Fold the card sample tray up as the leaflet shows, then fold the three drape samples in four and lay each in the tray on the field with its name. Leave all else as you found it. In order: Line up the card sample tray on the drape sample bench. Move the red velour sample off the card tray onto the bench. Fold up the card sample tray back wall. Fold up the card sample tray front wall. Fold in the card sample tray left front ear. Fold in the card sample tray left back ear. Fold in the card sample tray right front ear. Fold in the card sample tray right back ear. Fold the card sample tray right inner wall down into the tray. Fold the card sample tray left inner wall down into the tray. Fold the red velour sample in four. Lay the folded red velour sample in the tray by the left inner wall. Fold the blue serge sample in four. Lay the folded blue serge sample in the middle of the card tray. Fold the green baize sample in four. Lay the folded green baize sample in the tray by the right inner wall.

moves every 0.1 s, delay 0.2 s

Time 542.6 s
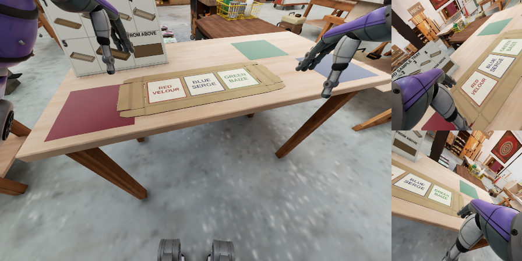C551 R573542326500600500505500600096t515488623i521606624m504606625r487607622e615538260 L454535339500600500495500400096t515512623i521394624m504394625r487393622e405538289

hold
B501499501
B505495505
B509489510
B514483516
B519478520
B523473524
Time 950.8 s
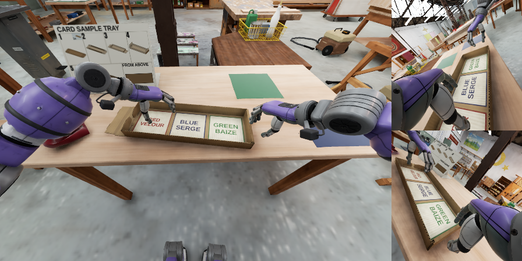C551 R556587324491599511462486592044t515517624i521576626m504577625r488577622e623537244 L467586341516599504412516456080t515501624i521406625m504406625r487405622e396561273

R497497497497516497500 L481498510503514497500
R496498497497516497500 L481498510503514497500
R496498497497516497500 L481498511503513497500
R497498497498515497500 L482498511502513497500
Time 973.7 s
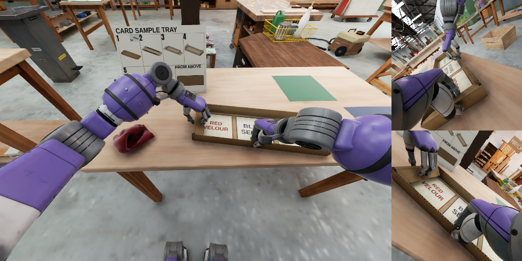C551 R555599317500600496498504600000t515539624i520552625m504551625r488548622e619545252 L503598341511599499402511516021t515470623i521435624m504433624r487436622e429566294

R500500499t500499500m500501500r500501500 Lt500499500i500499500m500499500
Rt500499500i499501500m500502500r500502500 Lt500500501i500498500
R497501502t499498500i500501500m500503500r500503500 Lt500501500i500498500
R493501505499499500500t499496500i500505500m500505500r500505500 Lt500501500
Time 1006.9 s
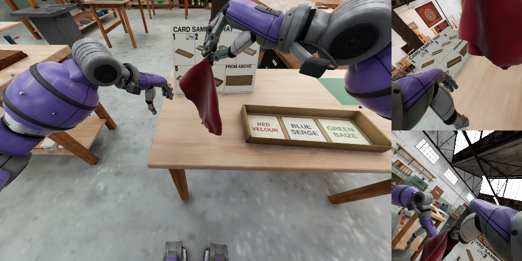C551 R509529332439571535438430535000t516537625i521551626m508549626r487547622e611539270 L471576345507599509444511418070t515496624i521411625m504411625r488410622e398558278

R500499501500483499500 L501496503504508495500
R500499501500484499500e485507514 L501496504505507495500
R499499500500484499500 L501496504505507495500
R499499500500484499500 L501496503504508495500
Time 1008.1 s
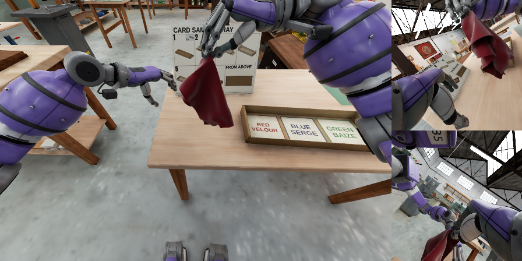C551 R508529331434575490427433486000t516537625i521551626m508549626r487547622e589544289 L474571350533592521427539444070t515496624i521411625m504411625r488410622e396561273

R498500501500484498500 L501496504504508495500
R498500500500484498500 L501496504504508495500
R498500500500485498500e476485513 L501497504505507495500
R498500500500486499500e477485511 L501497504505507495500
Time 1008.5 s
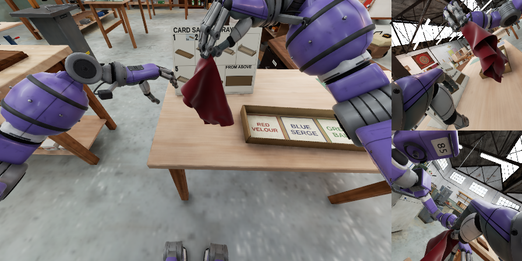C551 R508529331440576476430435470000t515537625i521551626m508549626r487547622e579540295 L474569352542588522424548456070t515496624i521411625m504411625r488410622e398563274

R499500500500491499500 L501498502
hold
L501500500500500500500
hold
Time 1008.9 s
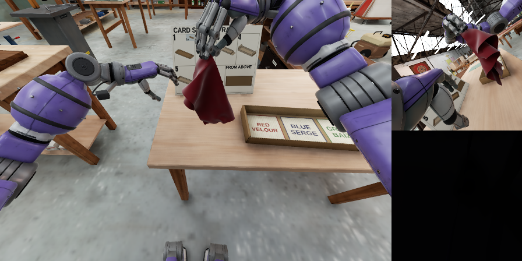C551 R507529331445577466435436459000t515537625i521551626m508549626r487547622e573536298 L475568353549584523424554464070t515496624i521411625m504411625r488410622e400565274

hold
hold
hold
hold
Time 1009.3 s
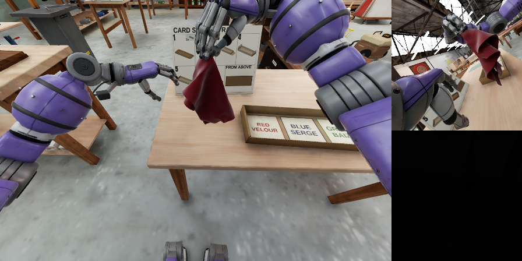C551 R507529331446577466435436459000t515537625i521551626m508549626r487547622e572536298 L475568353549584523424554465070t515496624i521411625m504411625r488410622e400565274

hold
hold
hold
hold
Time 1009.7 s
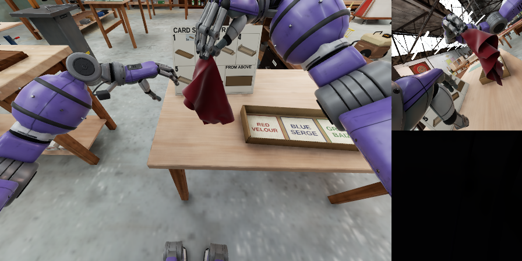C551 R507529331446577466435436459000t515537625i521551626m508549626r487547622e572536298 L475568353549584523424554464070t515496624i521411625m504411625r488410622e400565274

hold
hold
hold
hold
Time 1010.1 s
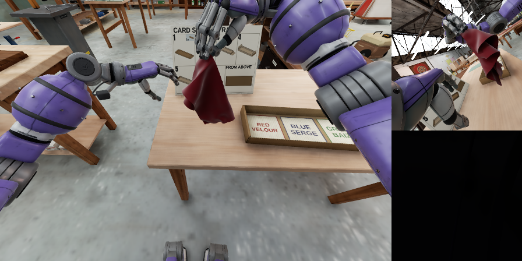C551 R507529331446577466435436459000t515537625i521551626m508549626r487547622e572536298 L475568353549584523424554464070t515496624i521411625m504411625r488410622e400565274

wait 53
R500496500 L499500496494498495500t500495500i500505500m500505500r500505500
R500493499 L499499493488495491500i500510500
R500491499 L500500492486494490500t500495500i500505500m500505500r500505500
R501491499500501501500 L501500491486494490500t500495500i500505500m500505500r500505500
R501490499 L501500491486493489500t500495500m500505500r500505500
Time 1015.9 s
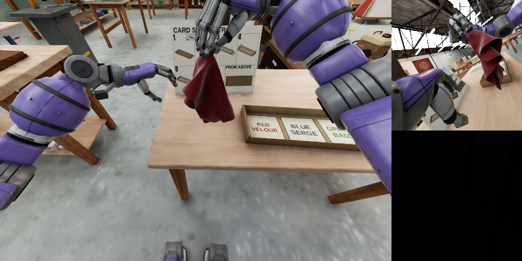C551 R507527330446577466435436459000t515537625i521551626m508550626r487547622e572535298 L475568351556582515431556453060t515491624i521418625m504415625r488415622e399566272

R501490499 L500500491486493489500t500496500
R500490499 L499500492486494489500t500494500i500504500
R500491499499501500500 L500500492485494489500t500499500i500501500
R501491499 L500501492485494489500
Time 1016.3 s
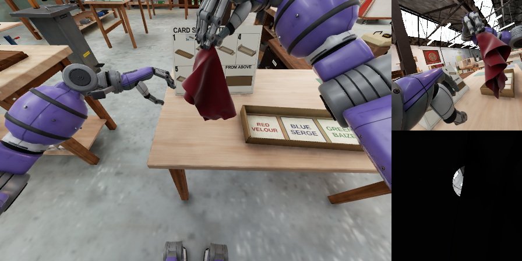C551 R508523330445576467435435460000t515537625i521551626m508549626r487547622e572533299 L476568347567574505445554436050t516486624i521421625m504420626r488420622e397567268

R501491498 L500500491486493489500
R500491498500500501500 L501500491486494490500i500499500
R500491499 L501501491486494490500e492498490
R500490499500501501500 L504501492486494490500e492497491
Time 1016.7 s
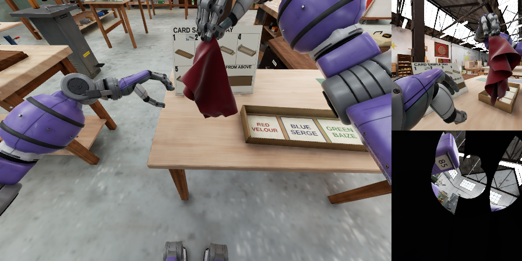C551 R508519329444576466435435461000t515537625i521551626m508550626r487547622e573532299 L476567343577563497459546421050t515486624i521421625m504420626r488420622e394568263

R500490498 L507501491486493489500
R501490498 L509501490486494489500
R501491499 L510502489485494489500
R501491499499501500500 L509501490486494489500
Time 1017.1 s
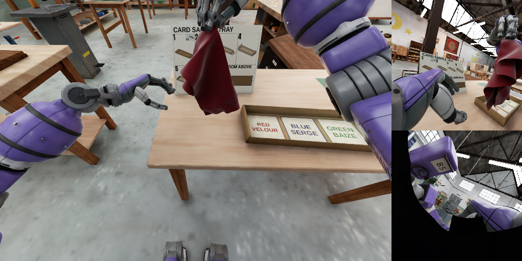C551 R508515329443575467435434462000t515537625i521551626m508550626r487547622e573530299 L479567339586550493473533410050t515486624i521421625m504420626r488420622e391567259

R501491499 L509501490486493489500
R501491499500501501500e503493499 L510501489486493490500
R500491499 L510501489485494490500
R500492499 L510501490485494489500
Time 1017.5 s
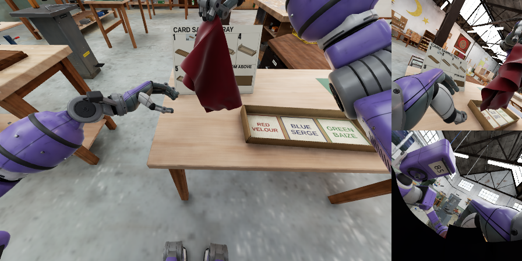C551 R508511329442575467435434463000t515537625i521551626m508550626r487547622e573528298 L483567334593535493486517402050t515486624i521421625m504420626r488420622e389565256

R500493499 L509501491487494490500
R500494500 L506500493492496493500
R500497500500501500500
hold
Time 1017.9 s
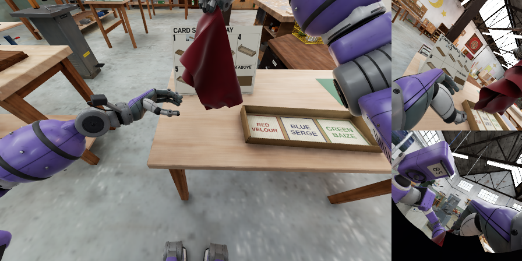C551 R508509328442575467435433463000t515537625i521551626m508550626r487547622e573527298 L486567331597522495494501400050t515486624i521421625m504420626r488420622e387564255

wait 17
Ri498480490
hold
hold
hold
hold
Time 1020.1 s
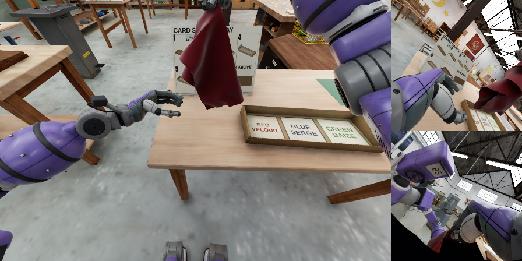C551 R508508328442575468435433464000t515537625i521551626m508550626r487547622e574526298 L487567331598521495495501400050t515486624i521421625m504420626r488420622e387564255

hold
L502500500t500499500i500501500m500501500
L511500501500500499500t500494500i500506500m500507500r500506500
L521501502499500498500t500488500i500512500m500512500r500512500
L527502502499500498500t500496500i500502500m500501500r500507500
L526503502500500498500t501486497i500507498m500503498r500506500
L523502501t500498500i500503500m500504500
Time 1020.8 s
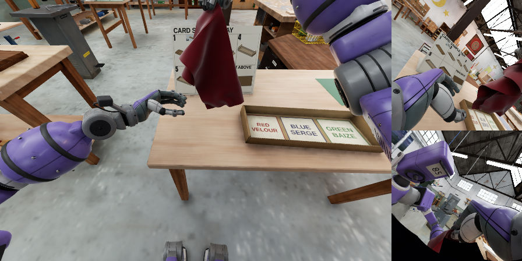C551 R508508328442575468435434464000t515537625i521551626m508550626r487547622e574526298 L492567331598519495495500400034t515478624i521429626m504429626r488428622e392570258

L519501501t499498500m500505500
L517500500t499504501i500499501m500501501
L517500500t500489498i500506499m500502499
L517499499t500499500i500501500m500501500
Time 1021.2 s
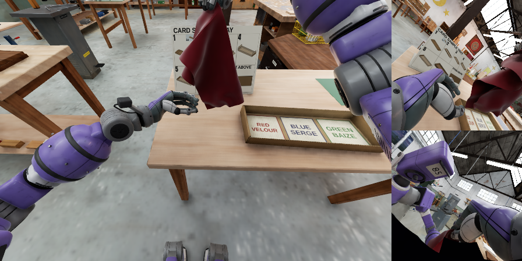C551 R508508328442575468435434464000t515537625i521551626m508550626r487547622e574526298 L501568332598518495495500400027t515474624i521432625m504432625r488432622e400578260

L516500499t500496499i500504499m500502499
L511500499t500505501i500498500m500500501
hold
hold
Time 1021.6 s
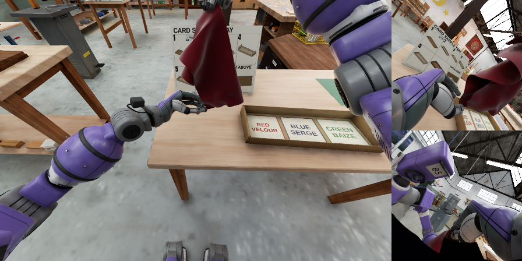C551 R508508328442575468435434464000t515537625i521551626m508550626r487547622e574526298 L508568331598518495495500400021t515470623i521435625m504433625r488432622e407583261

hold
hold
Lt500498500i500501500m500504499r500503500
Lt500496500i500503500m500506499r500505500
Lt500496500r500505500
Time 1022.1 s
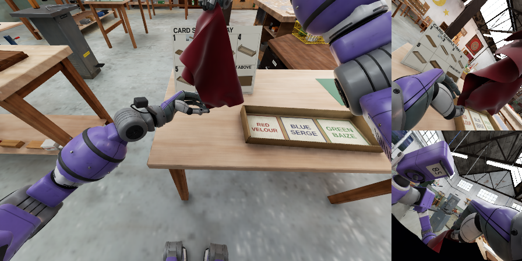C551 R508508328442575468435433464000t515537625i521551626m508550626r487547622e574526298 L509568331598518495495500400026t515473624i521433625m504433626r488432622e407583261

Lt500496500i500503500m500505500r500505500
Lt500497500i500503500m500504500r500505500
Lt500497500i500503500m500504500r500505500
Lt500497500i500504500m500504500r500505500
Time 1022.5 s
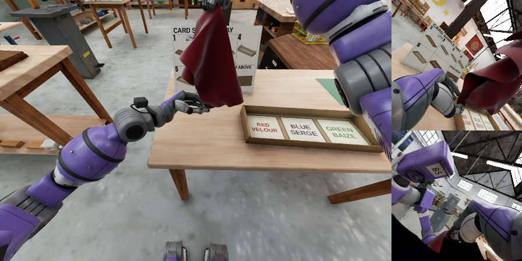C551 R508508328442575468435433464000t515537625i521551626m508550626r487547622e574526298 L509568331598518495495500400017t515469624i521436625m504439625r488438622e407583261

Lt500496500i500504500m500504500r500505500
Li500504500m500504500r500505500
Lt499496500i500504500m500505500r500505500
Lt499496500i500504500m500504500
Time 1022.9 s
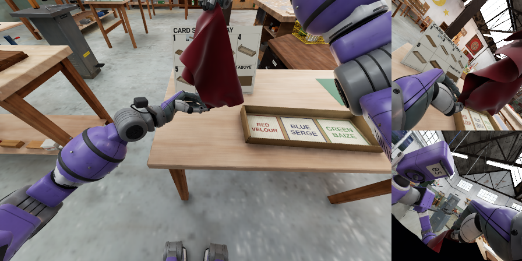C551 R508508328442575468435433464000t515537625i521551626m508550626r487547622e574526298 L509568331598518495495500400007t516465624i521441625m504445625r488445622e407583261

Lt500496500i500504500m500503500
Lt500496500i500504500m500503500r500502500
Lt500495500i500505500m500505500r500504500
Lt500494500i500505500
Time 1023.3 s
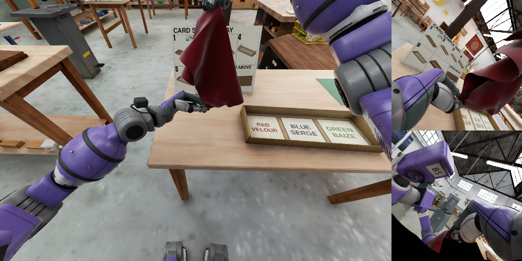C551 R508508328442575468435433464000t515537625i521551626m508550626r487547622e574526298 L509568331598518495495500400000t515461625i521445625m504449625r488449622e407583261

Lt500492499i500506499
Lt501490497i499506498m500504498
Lt502477491i498513495m501508496
Lt504465484i498519491m501512494
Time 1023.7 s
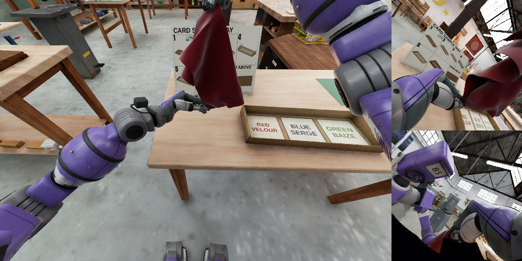C551 R508508328442575468435433464000t515537625i521551626m508550626r487547622e574526298 L509568331598518495495500400000t515461626i522448626m504450627r488453622e407583261

R504501500500502500500 L495496500t504463482i498521490m501512494
R512504499500507500500 L483484500e482485503
R520507498500511500500 L473473501500500501500t504467483e472475503
R524509498500513500500 L469469501500500502500e470469501
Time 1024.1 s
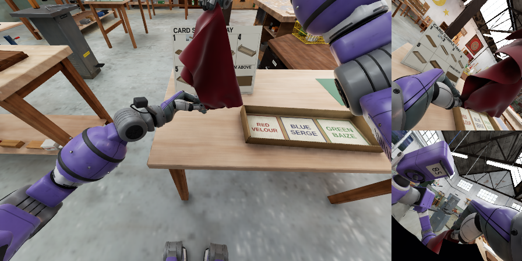C551 R509509328441575469434434465000t515537625i521551626m508550626r487547622e577528297 L507567331598518495495500400000t516457625i521447626m506456624r488453622e404580261

R524507498500514500500 L470469501500500502500m500506496
R524508498500514500500 L469469501500500502500
R523510498500513501500 L473469501
R522515499500513501500e531512476 L482469500500500502500
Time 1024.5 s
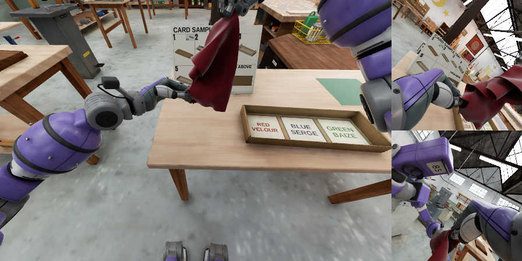C551 R518512328436575481428434478000t515537625i521551626m508550626r487547622e591534289 L494554332598520495495500400000t516456625i522447626m504458623r488453622e392567261

R522519500499514500500 L491469500
R521520500499514500500 L495469501500500502500
R520520499500513500500 L496470501500500502500
R519519498500513500500 L495471501500500503500
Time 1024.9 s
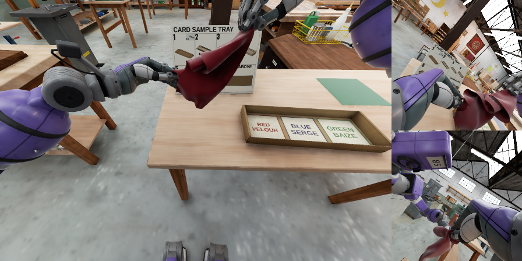C551 R528518328434575494426433493000t515537625i521551626m508550626r487547622e603539278 L488541332597523495495500400000t516455624i522447626m504459623r488453622e388559263

R517519499500513500500 L496471501500500503500
R510520500500512500500 L501473501
R503522500500511500500 L505476502501500502500
R500522501500511500500 L505478502500500503500
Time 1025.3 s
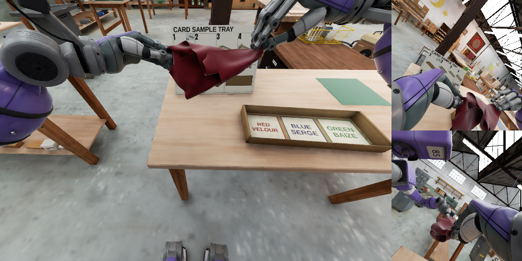C551 R535526328434575506426433507000t515537625i521551626m508550626r487547622e612543267 L486529332596527495495500400000t516455624i522447626m504459623r488453622e389554268

R500521500500510500500e511502479 L505478502500500503500
R500522500500510500500e511501479 L506477502500500502500
R501519500500509500500 L505480501
R500512500500505500500 L503489500500500501500m501504497
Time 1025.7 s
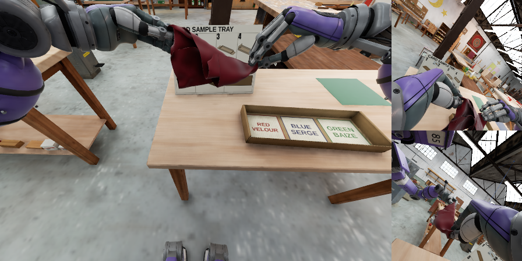C551 R535535328435575516428433518000t515537625i521551626m508550626r487547622e616544258 L488520333595530495495500400000t515455624i522447627m504459623r488453622e392550275

hold
hold
hold
hold
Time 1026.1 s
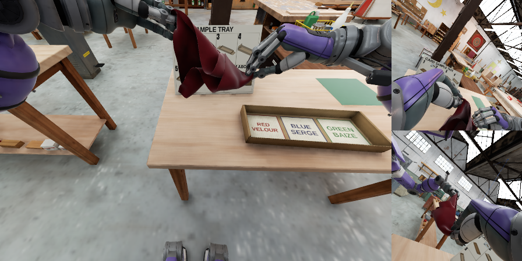C551 R535539328436574520429433523000t515537625i521551626m508549626r487547622e617545256 L489515333595531495495500400000t516455624i522447627m506458623r488453622e393548277

hold
hold
hold
hold
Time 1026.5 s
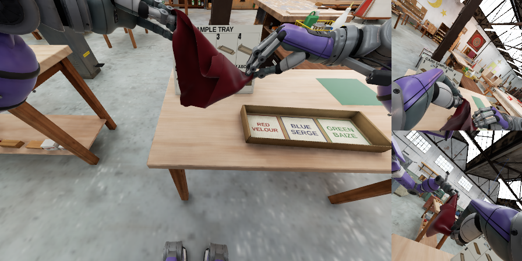C551 R535539328436574520429433523000t515537625i521551626m508549626r487547622e617545256 L489516333595531495495500400000t516455624i522447627m506457623r488453622e393548277

hold
hold
hold
hold
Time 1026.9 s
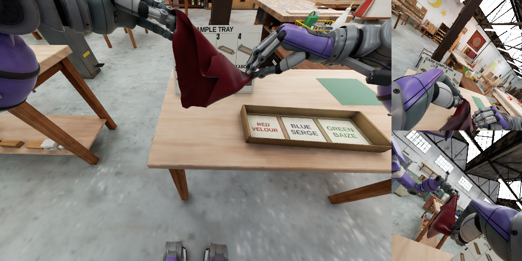C551 R535539328436574520429433523000t515537625i521551626m508549626r487547622e617545256 L489516333595531495495500400000t516455624i522447627m506457623r488453622e393548277

hold
hold
hold
hold
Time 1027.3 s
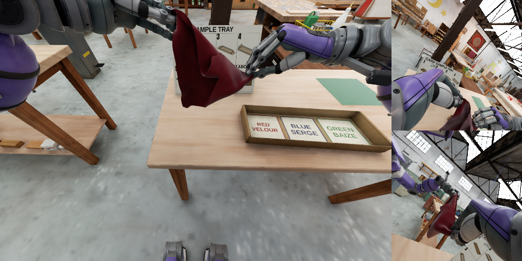C551 R535539328436574520429433523000t515537625i521551626m508549626r487547622e617545256 L489516333595531495495500400000t516455624i522447627m506457623r488453622e393548277

R501501500
R504502499500502499500t503528487i499486493m497493495r499504501
R506502499500504499500t501505497i500506500m497509500r499517502 L501499500
R507502498499505498500t500480500i501527501m498529500r497535502
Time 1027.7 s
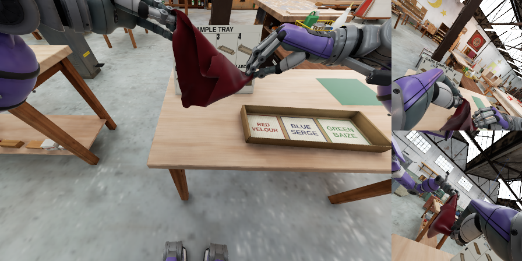C551 R535539328436574520429433523000t515537625i521551626m507549626r487547622e618544255 L489516333595531495495500400000t516455624i522447627m506457623r488453622e393548277

R507502498499505498500t499470501i497533501m499532500r499532500 L501498499
R507502498498504499500t499470500i498525499m499524499r502519498
R506504499496505501500t500486499r503507497 L501498499
R504507500492506504500t500497499
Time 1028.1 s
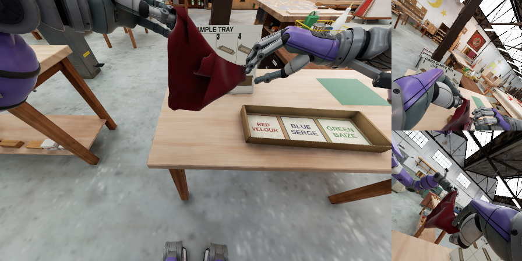C551 R538540328440576524429435528047t515517625i522579627m504579626r485581624e620542251 L490515333595531495495500400000t516455624i522447627m506457623r488453622e394548278

R502511501488506507500 L502499499
R502513501486507509500 L502499500
R502512501486507509500
R502512500485507509500 L501499500
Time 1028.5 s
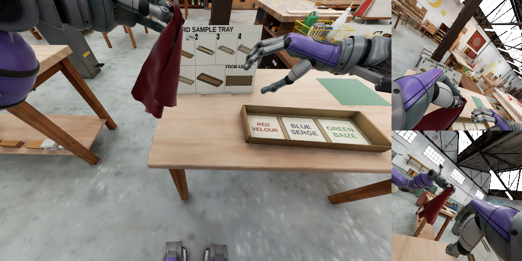C551 R540543328436575519436435542060t515509624i521584625m504585625r488585621e621543248 L490515332595531495495500400000t516455624i522447627m506457623r488453622e394548278

R501512500485507510500 L501498499
R501512500486507509500 L502498500
R501512500485507509500 L502498500
R501512501485507509500 L501498500
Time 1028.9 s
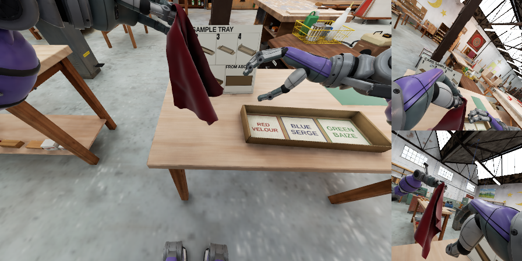C551 R540547327429570512449438559060t515509624i521584625m504585625r488585621e621543245 L491514332595531495495500400000t516455624i522447627m506457623r488453622e394548279

R500513501485507509500 L501498500
R499513501486507509500 L502498500
R498513500486507509500e502497496
R497513500486507509500 L501499500e499497500
